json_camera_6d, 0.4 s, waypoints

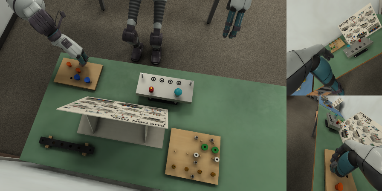R -328 -187 1052, 3 36 93, 77 59 -25, 7, tips 22 45 152, 34 75 154, 8 71 153. L 347 -308 816, 3 36 93, 19 -92 35, 119, tips 21 14 152, 30 -130 154, 6 -130 154. Base. Camera 1772, -3 -36 -93
{"right": {"position": [-0.328, -0.187, 1.052], "rotation": [0.643, -0.723, 0.253, 0.765, 0.592, -0.254], "gripper": 0.007, "thumb": [0.022, 0.045, 0.152], "index": [0.034, 0.075, 0.154], "middle": [0.008, 0.071, 0.153]}, "left": {"position": [0.347, -0.308, 0.816], "rotation": [-0.981, -0.166, 0.097, 0.190, -0.919, 0.345], "gripper": 0.119, "thumb": [0.021, 0.014, 0.152], "index": [0.030, -0.130, 0.154], "middle": [0.006, -0.130, 0.154]}, "base": [0.000, 0.000, 0.000]}

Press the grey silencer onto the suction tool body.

{"right": {"position": [-0.320, -0.214, 0.968], "rotation": [0.649, -0.718, 0.251, 0.760, 0.598, -0.257], "gripper": 0.000, "thumb": [0.024, 0.071, 0.142], "index": [0.031, 0.061, 0.149], "middle": [0.008, 0.061, 0.148]}, "left": {"position": [0.348, -0.308, 0.816], "rotation": [-0.981, -0.166, 0.097, 0.190, -0.919, 0.346], "gripper": 0.119, "thumb": [0.021, 0.014, 0.152], "index": [0.030, -0.130, 0.154], "middle": [0.006, -0.130, 0.154]}, "base": [0.000, 0.000, 0.000]}
